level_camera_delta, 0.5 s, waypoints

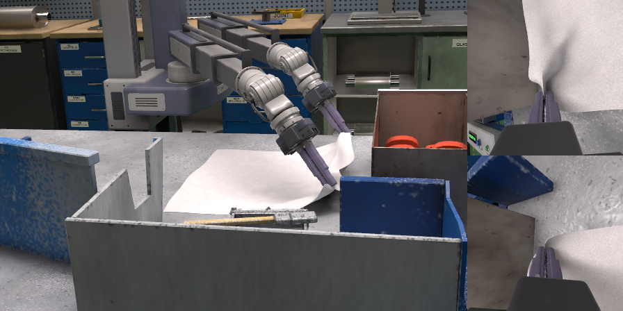R 172 484 1257, 49 72 -50, -73 65 21, 2. L 262 484 1598, 49 72 -49, -72 65 23, 2. Camera 550, -2 31 95, 100 5 0

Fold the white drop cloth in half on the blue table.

R496443495490500463498 L501444506490499463498
